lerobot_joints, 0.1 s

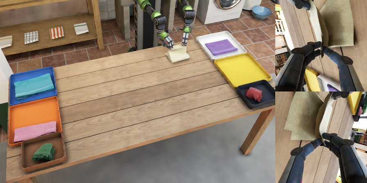R joints -12 15 72 2 -80 -20, 643 -59 85, 62 39 -68, 58 36 73, 0, tips 0 -4 144, 12 10 147, -12 10 147. L joints -12 14 74 2 -81 -18, 640 67 89, 64 -37 -68, -59 34 -73, 0, tips 0 9 146, 12 -6 147, -12 -4 147. Torso joints 757. Base. Camera 2161 -784 1393, -64 19 -74, 29 96 0
{"right_j1.pos": -12.3, "right_j2.pos": 14.8, "right_j3.pos": 72.2, "right_j4.pos": 2.4, "right_j5.pos": -79.9, "right_j6.pos": -19.8, "right_grip.pos": 0, "right_thumb_x.pos": 0.0, "right_thumb_y.pos": -4.2, "right_thumb_z.pos": 143.7, "right_index_x.pos": 11.5, "right_index_y.pos": 10.5, "right_index_z.pos": 146.6, "right_middle_x.pos": -11.5, "right_middle_y.pos": 9.6, "right_middle_z.pos": 146.9, "left_j1.pos": -11.8, "left_j2.pos": 13.7, "left_j3.pos": 74.2, "left_j4.pos": 2.2, "left_j5.pos": -81.0, "left_j6.pos": -18.3, "left_grip.pos": 0, "left_thumb_x.pos": 0.0, "left_thumb_y.pos": 9.2, "left_thumb_z.pos": 145.7, "left_index_x.pos": 11.5, "left_index_y.pos": -6.1, "left_index_z.pos": 146.8, "left_middle_x.pos": -11.5, "left_middle_y.pos": -4.4, "left_middle_z.pos": 147.0, "t1.pos": 756.8, "forward.pos": 0.0, "left.pos": 0.0, "turn_left.pos": 0.0}

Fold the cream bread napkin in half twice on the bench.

{"right_j1.pos": -11.5, "right_j2.pos": 14.0, "right_j3.pos": 77.9, "right_j4.pos": 3.6, "right_j5.pos": -82.1, "right_j6.pos": -20.6, "right_grip.pos": 0, "right_thumb_x.pos": 0.0, "right_thumb_y.pos": -1.9, "right_thumb_z.pos": 143.0, "right_index_x.pos": 11.5, "right_index_y.pos": 4.2, "right_index_z.pos": 144.1, "right_middle_x.pos": -11.5, "right_middle_y.pos": 4.1, "right_middle_z.pos": 144.7, "left_j1.pos": -11.2, "left_j2.pos": 13.3, "left_j3.pos": 79.4, "left_j4.pos": 3.1, "left_j5.pos": -83.1, "left_j6.pos": -18.8, "left_grip.pos": 0, "left_thumb_x.pos": 0.0, "left_thumb_y.pos": 5.4, "left_thumb_z.pos": 144.4, "left_index_x.pos": 11.5, "left_index_y.pos": -2.4, "left_index_z.pos": 145.2, "left_middle_x.pos": -11.5, "left_middle_y.pos": -0.6, "left_middle_z.pos": 145.3, "t1.pos": 756.8, "forward.pos": 0.0, "left.pos": 0.2, "turn_left.pos": 0.0}
